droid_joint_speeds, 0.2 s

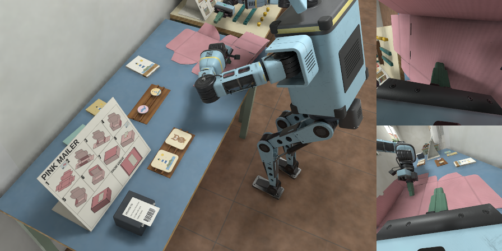R joints 91 30 -70 52 -32 73 -94, 620 -114 920, -7 97 -22, 100 7 -2, 0. L joints 87 39 -83 109 -98 50 -117, 436 30 815, 0 -64 -77, 0 77 -64, 0. Torso joints 408. Base. Camera -253 1346 2041, 38 -52 -77, -81 -59 0

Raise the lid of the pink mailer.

[0.01, 0.05, -0.03, 0.09, -0.01, -0.11, 0.15, 1.00, 0.00, 0.00, 0.00, 0.00, 0.00, 0.00, 0.01, 1.00, 0.000, 0.000, 0.000, 0.00]
